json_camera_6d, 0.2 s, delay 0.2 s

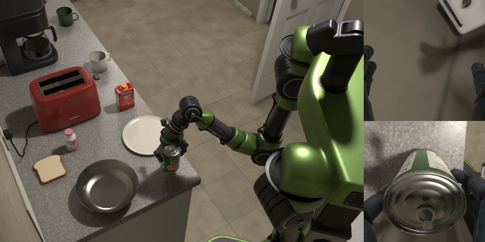R -43 130 1483, -6 66 75, 86 -35 37, 67, tips 0 -43 145, 12 41 146, -12 41 146. L -30 632 1183, -45 76 47, 88 46 10, 126, tips 0 75 145, 12 -74 147, -12 -74 147. Camera 2216, 6 -66 -75
{"right": {"position": [-0.043, 0.130, 1.483], "rotation": [-0.505, -0.666, 0.550, 0.861, -0.347, 0.371], "gripper": 0.067, "thumb": [0.000, -0.043, 0.145], "index": [0.012, 0.041, 0.146], "middle": [-0.012, 0.041, 0.146]}, "left": {"position": [-0.030, 0.632, 1.183], "rotation": [0.142, -0.462, 0.876, 0.880, 0.465, 0.102], "gripper": 0.126, "thumb": [0.000, 0.075, 0.145], "index": [0.012, -0.074, 0.147], "middle": [-0.012, -0.074, 0.147]}}

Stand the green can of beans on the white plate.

{"right": {"position": [-0.062, 0.088, 1.489], "rotation": [-0.505, -0.666, 0.549, 0.861, -0.348, 0.370], "gripper": 0.052, "thumb": [0.000, -0.015, 0.139], "index": [0.012, 0.018, 0.142], "middle": [-0.012, 0.017, 0.142]}, "left": {"position": [-0.030, 0.632, 1.183], "rotation": [0.142, -0.461, 0.876, 0.879, 0.466, 0.103], "gripper": 0.126, "thumb": [0.000, 0.075, 0.145], "index": [0.012, -0.074, 0.147], "middle": [-0.012, -0.074, 0.147]}}
